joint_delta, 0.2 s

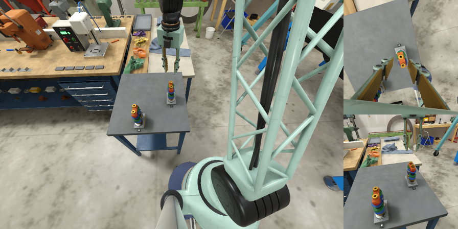R joints -15 28 111 0 41 37, 697 179 295, 0 0 -100, -39 -92 0, 52. Torso joints 260. Camera 48 206 793, 51 -3 -86, -5 -100 0

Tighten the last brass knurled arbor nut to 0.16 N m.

R500493495500512500540
